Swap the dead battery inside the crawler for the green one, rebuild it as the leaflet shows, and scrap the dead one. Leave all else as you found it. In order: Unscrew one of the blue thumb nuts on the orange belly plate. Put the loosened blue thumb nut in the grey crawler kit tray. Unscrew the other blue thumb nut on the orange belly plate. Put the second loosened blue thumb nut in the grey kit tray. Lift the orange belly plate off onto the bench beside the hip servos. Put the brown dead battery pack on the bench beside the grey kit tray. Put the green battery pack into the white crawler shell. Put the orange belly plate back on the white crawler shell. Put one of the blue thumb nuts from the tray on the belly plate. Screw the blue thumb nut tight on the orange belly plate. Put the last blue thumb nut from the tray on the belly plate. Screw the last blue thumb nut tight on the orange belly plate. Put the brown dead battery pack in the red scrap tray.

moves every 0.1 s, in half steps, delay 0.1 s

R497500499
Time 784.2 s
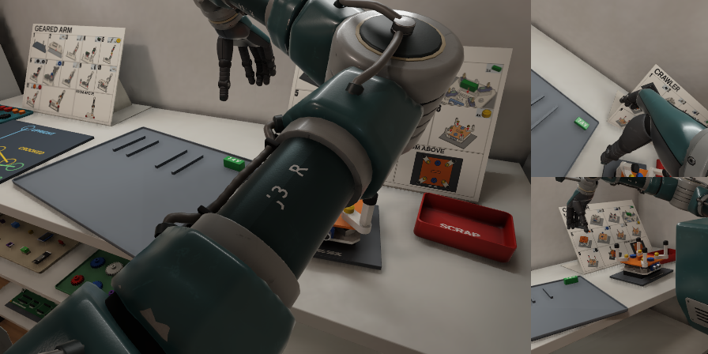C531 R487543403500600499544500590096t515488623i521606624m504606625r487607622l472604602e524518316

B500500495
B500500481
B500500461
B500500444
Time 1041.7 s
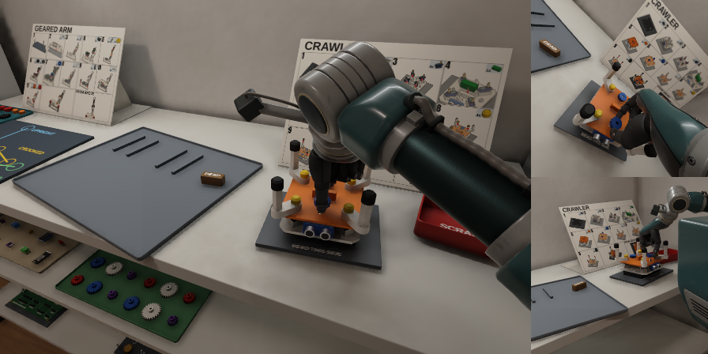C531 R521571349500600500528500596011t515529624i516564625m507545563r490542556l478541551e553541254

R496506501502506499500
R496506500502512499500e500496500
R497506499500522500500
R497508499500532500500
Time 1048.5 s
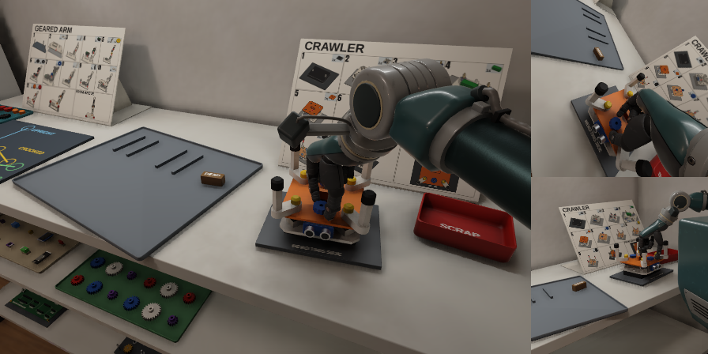C531 R521573349501600500455501589018t515524624i515570626m507544571r490541561l479540556e554536250

R497506499500408500500m499500502r500500502l500500502
R497502499501446502500m499500502r500500502
R496502500500480500500r500500502
Rm500500501r500500502l500500501
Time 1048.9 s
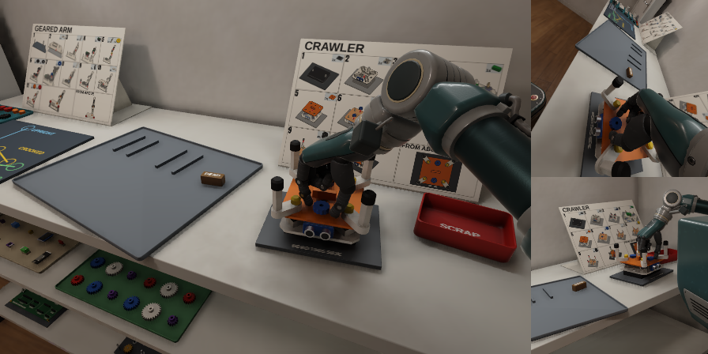C531 R521574349500600500422500563018t515524624i515570626m506543574r490541564l478540558e553542257

hold
Rt501504500i500495500r500499502l501499501
R497498499500502500500i500494500
R497498499500504500500t500504500i500494500
R497498499500506500500t500499500i500498499
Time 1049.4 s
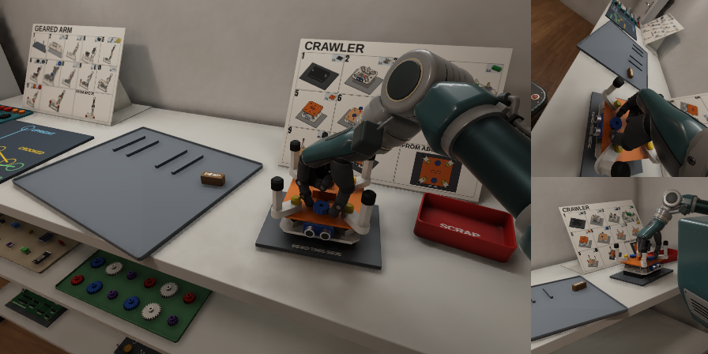C531 R521574349500600500422500563014t515526624i515567626m506543574r490540566l479539559e553542257

R497498499500510500500t500505499i500494498m500500499r500500499l500500499
R497500499499516498500t501508498i501492497m500500497r500500497l500500497
R498500501499534498500t501506499i501494499
R498500501500564500500t501506499i501494499m500500497r500500497
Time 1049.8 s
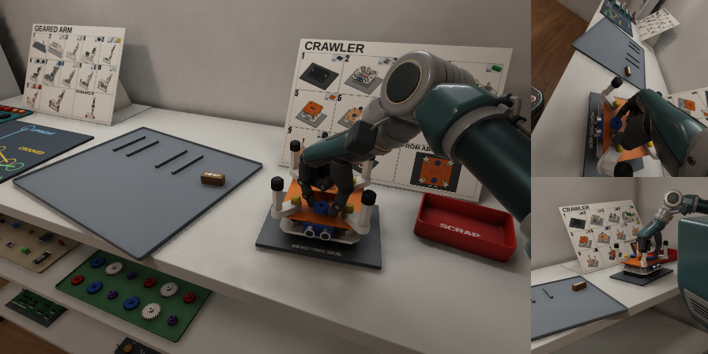C531 R521574349500600500427500568012t514527624i515564625m506543573r490540565l479539558e553542256

R497500499500590500500m500500497r500500497l501501497e507508463
R497500499502600499500t501507498i500493498m500500497r500500497
R496500500502602499500t502508499i501491498m500500497r500500497
R496500500500604500500t503510498i501490497m500500497r500500497l500500498
